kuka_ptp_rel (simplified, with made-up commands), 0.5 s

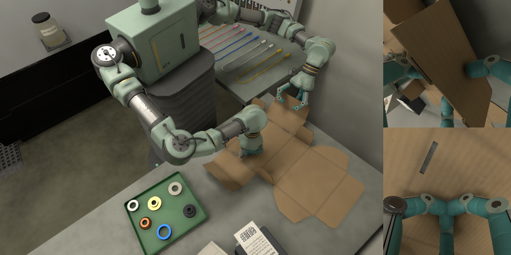R joints 70 8 -93 86 -140 99 141, 464 30 1, 0 0 -100, 3 100 0, 0, tips 0 -6 131, 5 3 132, -6 3 132. L joints 45 56 -45 94 -114 99 85, 472 277 90, -2 -54 -84, 2 84 -54, 49, tips 0 33 133, 28 -16 132, -28 -16 133. Torso joints 365. Base. Camera 719 -405 869, -49 34 -80, 68 72 -12

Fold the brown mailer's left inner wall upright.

R: GRIP(21.6)
L: PTP_REL {A1 7.90, A2 -6.86, A3 -5.63, A4 9.41, A5 -10.59, A6 6.04, A7 15.70}
L: GRIP(46.9)
L: SET_thumb({thumb_x 0.0, thumb_y -1.3, thumb_z 0.1})
